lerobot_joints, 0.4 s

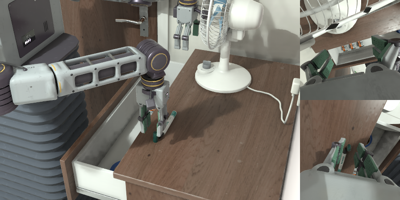R joints 93 39 -95 91 -88 88 -39, 611 -165 1024, 0 0 -100, -100 0 0, 36. L joints 64 45 -47 100 75 -115 44, 576 255 1093, 0 0 -100, 0 -100 0, 112. Torso joints 384. Camera 972 -1040 1770, -32 76 -57, 93 38 -2
{"right_j1.pos": 93.4, "right_j2.pos": 39.5, "right_j3.pos": -94.5, "right_j4.pos": 91.2, "right_j5.pos": -87.8, "right_j6.pos": 87.7, "right_j7.pos": -38.6, "right_grip.pos": 33, "left_j1.pos": 64.2, "left_j2.pos": 45.1, "left_j3.pos": -47.3, "left_j4.pos": 99.7, "left_j5.pos": 74.6, "left_j6.pos": -115.5, "left_j7.pos": 44.3, "left_grip.pos": 100, "t1.pos": 384.2}

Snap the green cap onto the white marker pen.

{"right_j1.pos": 91.7, "right_j2.pos": 39.8, "right_j3.pos": -95.1, "right_j4.pos": 91.5, "right_j5.pos": -88.9, "right_j6.pos": 85.6, "right_j7.pos": -38.5, "right_grip.pos": 28, "left_j1.pos": 64.2, "left_j2.pos": 45.1, "left_j3.pos": -47.3, "left_j4.pos": 99.6, "left_j5.pos": 74.5, "left_j6.pos": -115.4, "left_j7.pos": 44.2, "left_grip.pos": 100, "t1.pos": 384.2}
